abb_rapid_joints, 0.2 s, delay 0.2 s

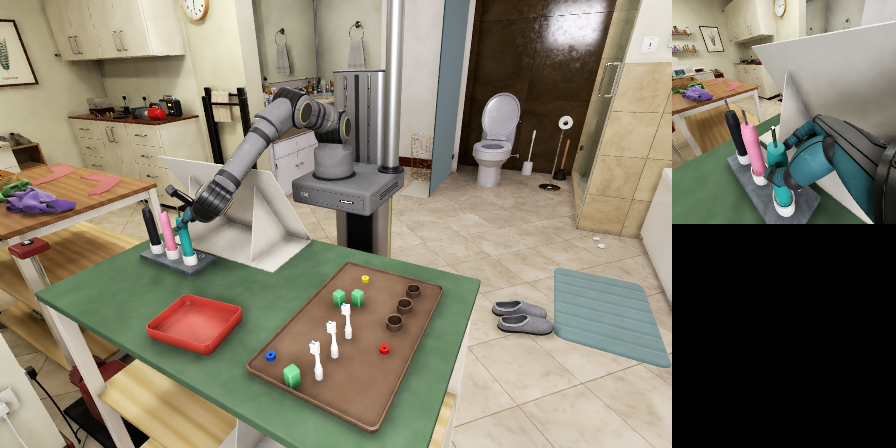R joints -10 63 -14 64 138 -81 9, 548 -169 130, 33 -68 -65, -90 -44 0, 14, tips 13 21 104, 13 56 105, 6 38 53. Torso joints 583. Base. Camera 1039 601 507, -77 -47 -43, -51 86 -4
MoveAbsJ [-9.6,62.5,-14.4,64.4,138.4,-81.2,8.8], vmax, fine, tool0;
g_MoveTo 13.8;
Set_thumb [13.4,20.7,104.3];
Set_index [12.9,56.1,105.4];
Set_middle [5.7,38.1,52.6];
Set_torso [582.8];
Set_base [0.0,0.0,0.0];

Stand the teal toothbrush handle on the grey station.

g_MoveTo 26.3;
Set_thumb [13.4,12.1,104.3];
Set_index [12.9,65.5,105.3];
Set_middle [5.7,36.1,58.6];
